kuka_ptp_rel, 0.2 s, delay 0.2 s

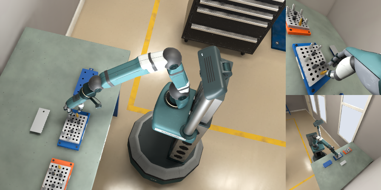R joints -34 13 102 28 0, 519 325 963, 0 0 -100, 83 56 0, 20, tips 15 31 124, 24 63 126, 7 69 126. Torso joints 476. Base. Camera 111 931 2451, 7 -48 -87, -94 -33 10

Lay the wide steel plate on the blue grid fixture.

PTP_REL {A1 0.50, A2 5.14, A3 -6.37, A4 1.21, A5 -0.40}
GRIP(17.1)
